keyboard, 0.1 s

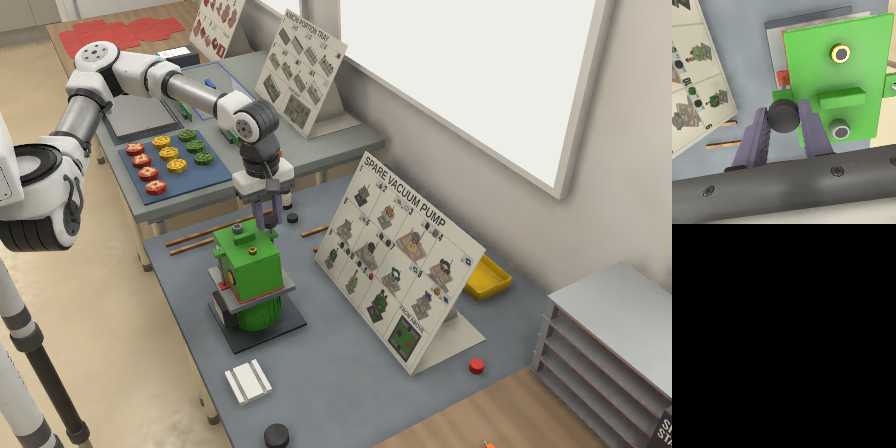R -159 710 962, 1 100 0, -85 0 -53, 29. Base. Camera 953, -2 60 80, 100 3 0

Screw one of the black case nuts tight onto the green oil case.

> f2 x29
